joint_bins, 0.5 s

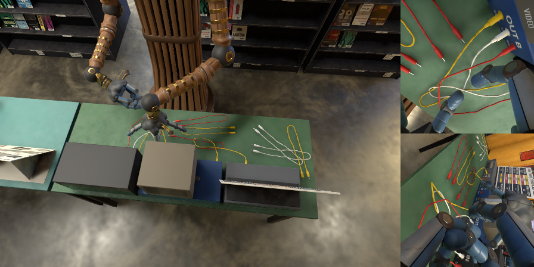R joints -20 -21 24 106 75 -73 -29, 461 -85 952, 30 86 -40, 87 -8 49, 0, tips 0 17 152, 17 0 179, 0 -24 111, -17 0 178. L joints 36 29 -82 91 29 -89 -120, 603 29 897, 7 -7 -100, 98 21 6, 25, tips 0 22 163, 146 0 157, 0 -23 163, -146 0 157. Torso joints 588. Base. Camera 1104 346 2061, -41 -7 -91, -11 99 -3

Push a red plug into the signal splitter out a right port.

128 128 128 128 128 128 128 0 128 128 130 128 128 128 128 128 128 128 128 128 123 105 156 123 105 113 66 33 128 128 128 128 128 128 128 128 128 128 128 128 128 128 128 128
